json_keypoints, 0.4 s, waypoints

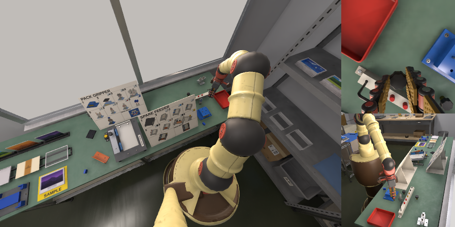R 622 -253 121, 1 0 -100, -79 62 -1, 26. Base. Camera 44 179 950, 47 -6 -88, -13 -99 0
{"arm": {"points": [621.3, -252.4, 241.5, 640.2, -266.9, 121.6, 604.0, -238.3, 121.3]}, "base": [0.0, 0.0, 0.000]}

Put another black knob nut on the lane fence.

{"arm": {"points": [567.6, -224.6, 291.4, 585.9, -230.7, 171.6, 552.1, -216.5, 171.3]}, "base": [0.1, -0.1, 0.000]}
